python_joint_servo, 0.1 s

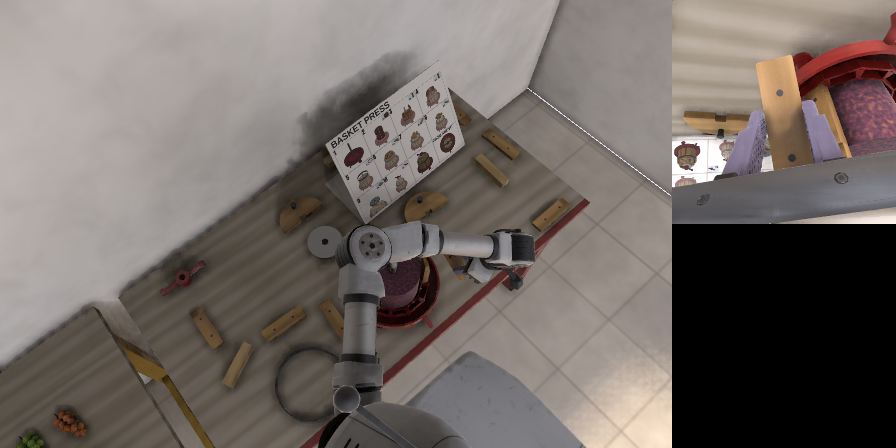R joints 35 99 113 94 96 90 30, 438 -487 874, 42 16 -89, -36 93 0, 35. Torso joints 684. Base. Camera 192 2 2147, 38 -22 -90, -63 -78 -8
arm.servo_j([0.617, 1.733, 1.966, 1.646, 1.673, 1.571, 0.519])
arm.gripper.move(0.035)
torso.move(0.684)
base.move(0.000, 0.000, 0.000)

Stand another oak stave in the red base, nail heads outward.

arm.servo_j([0.619, 1.732, 1.967, 1.642, 1.672, 1.572, 0.521])
arm.gripper.move(0.029)
base.move(-0.013, 0.022, 0.000)
